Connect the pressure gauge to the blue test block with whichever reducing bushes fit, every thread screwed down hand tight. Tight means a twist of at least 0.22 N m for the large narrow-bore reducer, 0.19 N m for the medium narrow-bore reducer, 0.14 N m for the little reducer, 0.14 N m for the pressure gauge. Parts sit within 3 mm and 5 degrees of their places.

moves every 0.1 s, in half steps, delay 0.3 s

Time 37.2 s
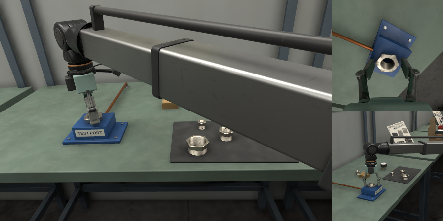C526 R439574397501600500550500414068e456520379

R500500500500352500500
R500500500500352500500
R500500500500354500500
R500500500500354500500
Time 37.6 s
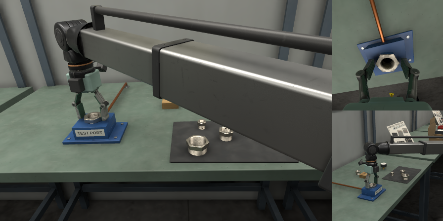C526 R439574397500600501599500485068e457520379

R500500500500354500500
R500500500500352500500
R500500500500352500500
R500500500500352500500
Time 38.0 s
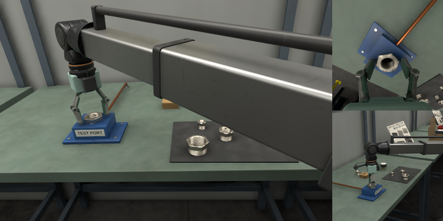C526 R439574397499600501574500567068e457520379

R500500500500352500500
R500500500500358500500
R500500500500382500500
R500500500500414500460
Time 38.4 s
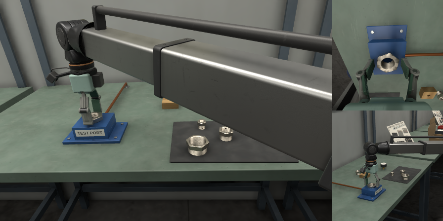C526 R439574397499600500494500600068e457520379

R500500500502450499460
R500500500502478499460
R499500498500494500460
R499500498500500500490
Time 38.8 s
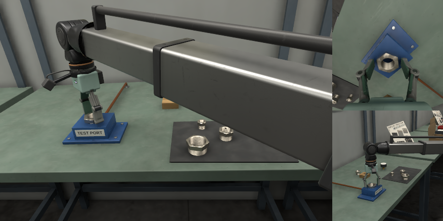C526 R439574397499600499433500575067e457520380

R499500498500500500490
R499500498500500500490
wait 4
R499500498500548500500
R499500498500596500500
R499500498500632500500
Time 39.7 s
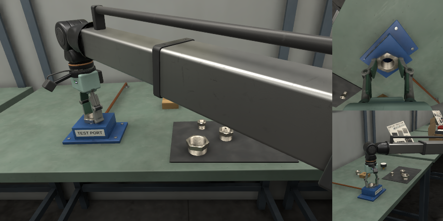C526 R439574397500600500429500571052e457520379

R499500498500642500500
R499500498500644500500
R499500498500644500500
R499500498500644500500
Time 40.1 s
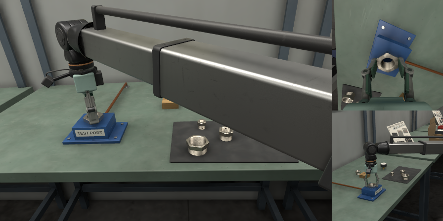C526 R439574397500600500476500597052e457520379

R499500498500644500500
R499500498500644500500
R500500500500642500500
R500500500500642500500
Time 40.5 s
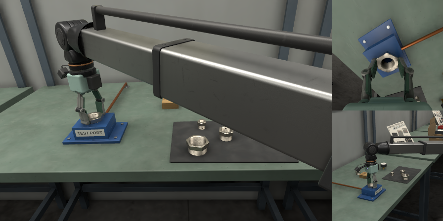C526 R439574397500600500559500581052e457520379

R500500500500644500500
R500500500500644500500
R500500500500644500500
R500500500500642500500
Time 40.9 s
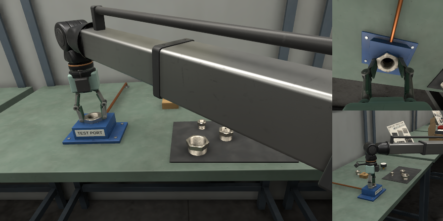C526 R439574397500600500600500508052e457520379

R500500500502642499500
R500500500500642500500
R500500500500638500500
R500500500500612500500
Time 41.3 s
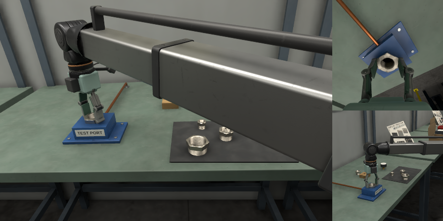C526 R439575397500600500571500429052e457520379

R500500500500584500500
R500500500500568500500
R500500500500562500500
R500500500500546500500
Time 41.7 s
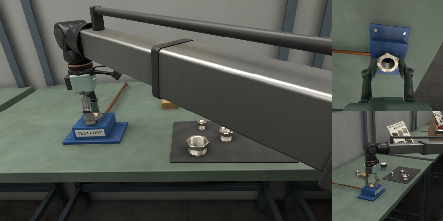C526 R439575397501600500502500400052e456520379

hold
hold
hold
hold
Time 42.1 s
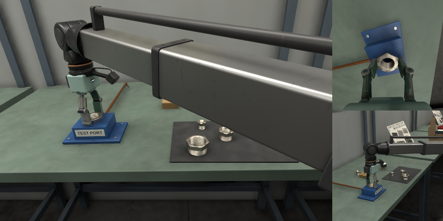C526 R439575397501600500472500404052e456520379

R500500500500508500518
hold
hold
hold
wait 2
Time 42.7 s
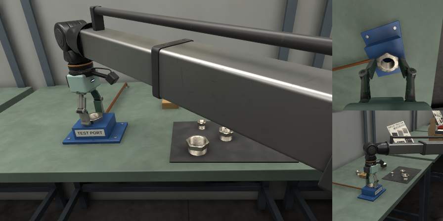C526 R439575397501600500470500405068e456520379

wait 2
R507470507500494500500
R520444518500488500487
R549440547500468500500
R576462572500452500500
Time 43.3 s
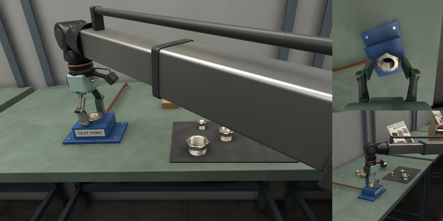C526 R439575397501600500468500405070e456520379

R597488596500438500500
R606500602500432500500
R608506606500430500500
R608510606500428500500
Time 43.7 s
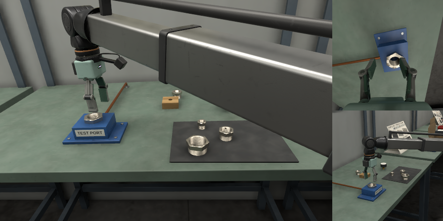C526 R446566403501600500483500401057e462513385

R608510606500430500500
R608510606500430500500
R608508606500430500500
R606510607500428500500
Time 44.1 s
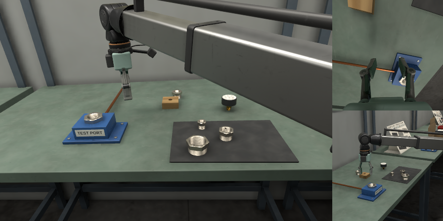C526 R465567421500600500525500403057e479513401

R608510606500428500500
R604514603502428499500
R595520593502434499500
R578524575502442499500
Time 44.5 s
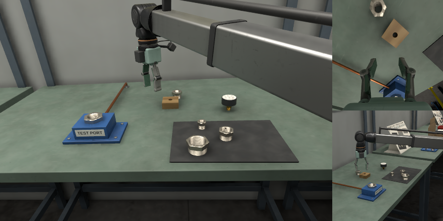C526 R484568440500600500563500422057e496514418

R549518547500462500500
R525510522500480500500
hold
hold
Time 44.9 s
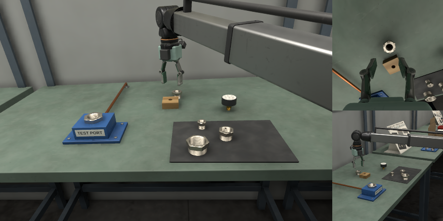C526 R499571455500600500586500450057e511517433

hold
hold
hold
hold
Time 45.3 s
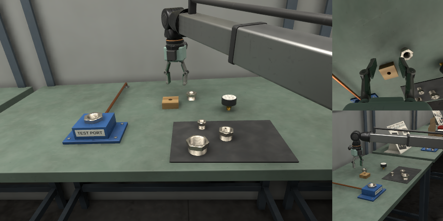C526 R504573459500600500592500461057e514518436

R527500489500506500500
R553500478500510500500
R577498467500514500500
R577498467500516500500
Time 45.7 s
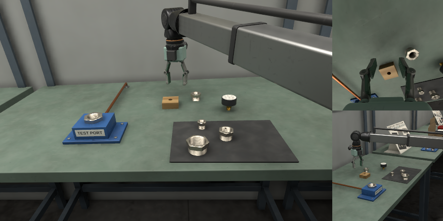C526 R504573459500600500592500461057e514518436

R553500478
R527500489
hold
hold
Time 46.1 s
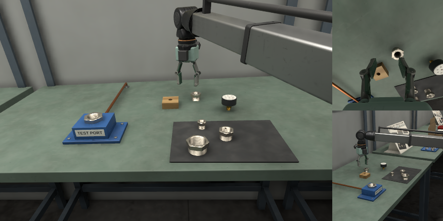C526 R516573454500600500589500454057e523518431

hold
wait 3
R512514497
R523526491500498500500
R525538490
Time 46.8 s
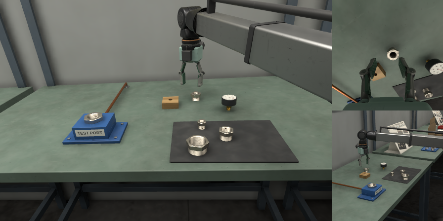C526 R518573453500600500588500453057e526518430

R519542492
R509542496
R503538498
R500524500
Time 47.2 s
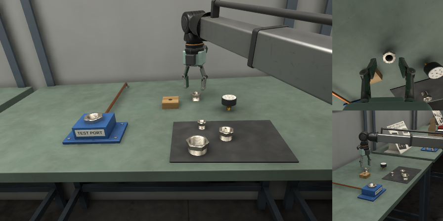C526 R521577452500600500588500453057e529522428

hold
R500504500
R500502500500500500460
R500500500500500500460
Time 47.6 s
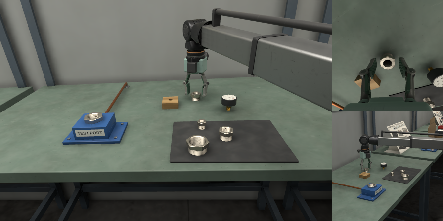C526 R522583451500600500589500453057e530527428

R500500500500500500460
R500500500500500500461
hold
hold
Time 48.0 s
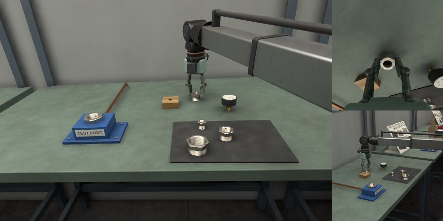C526 R522583451500600500588500453037e530528428

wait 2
R500466500
R496432498500494500500
R480404485500472500500
R459404472500448500500
R440430458500422500500
R430458453500408500500
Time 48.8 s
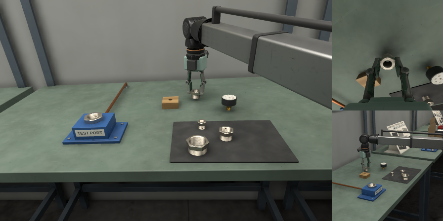C526 R522579451500600500589500454036e530524428

R425482450500400500500
R422490449500398500500
R422490446500398500500
R422492446500398500500
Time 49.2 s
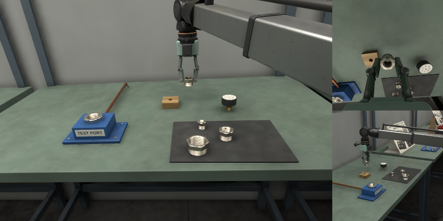C526 R513566445500600500600500493036e522512422

R422492446500398500500
R424494448500398500500
R422494446500398500500
R422494446498398501500
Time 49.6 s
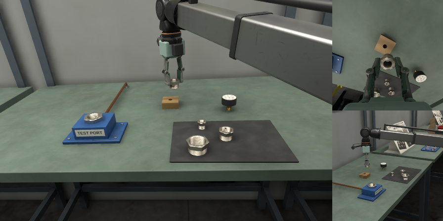C526 R499564436500600500586500552036e510511414

R422492446500398500500
R422492449500398500500
R422492449500398500500
R422494449500396500500
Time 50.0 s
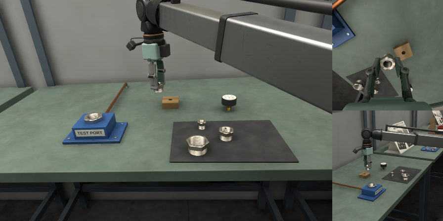C526 R486563427500600500539500592036e498510406

R424494448498396501500
R422494446500398500500
R422492446500398500500
R424492448500398500500
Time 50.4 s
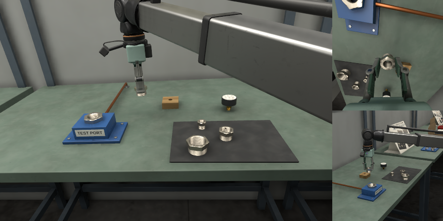C526 R473562419500600500486500599036e486509398

R424494448500396500500
R425496450500398500500
R426500451500398500500
R432502454498400501500
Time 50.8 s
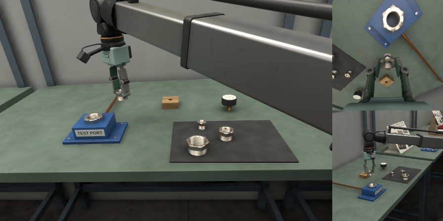C526 R458561409500600500425500567036e473508390

R443510462498408501500
R455514470498422501500
R473512482500450500500
R489506491500474500500
